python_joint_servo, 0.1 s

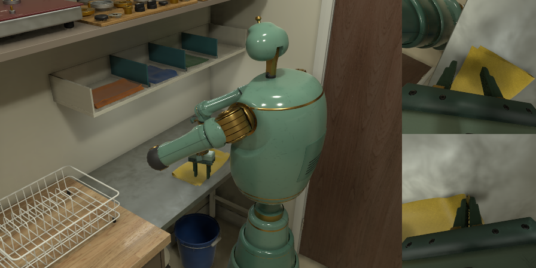R joints 66 31 -89 85 100 -93 -103, 452 -155 880, -9 2 -100, 10 -99 -3, 4. L joints 60 26 -93 114 89 -105 51, 310 67 895, -2 0 -100, 95 31 -1, 48. Torso joints 419. Base. Camera -608 1253 1919, 54 -69 -48, -79 -61 -1
right.servo_j([1.160, 0.533, -1.546, 1.478, 1.742, -1.617, -1.795])
right.gripper.move(0.004)
left.servo_j([1.051, 0.459, -1.619, 1.992, 1.558, -1.831, 0.884])
left.gripper.move(0.048)
torso.move(0.419)
base.move(0.000, 0.000, 0.000)

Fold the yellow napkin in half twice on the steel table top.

right.gripper.move(0.002)
left.servo_j([1.045, 0.446, -1.621, 1.972, 1.545, -1.819, 0.716])
